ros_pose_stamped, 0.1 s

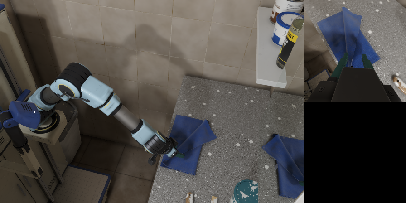R 176 -775 978, 46 -34 -82, -63 -78 -3, 44. Camera -525 -834 2045, 66 17 -73, 26 -97 1
pose: {position: {x: 0.1757, y: -0.7745, z: 0.9779}, orientation: {x: 0.897, y: -0.324, z: 0.289, w: 0.086}}
gripper: {position: 0.0440}

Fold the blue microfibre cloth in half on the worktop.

pose: {position: {x: 0.2021, y: -0.7969, z: 0.9784}, orientation: {x: 0.878, y: -0.390, z: 0.262, w: 0.093}}
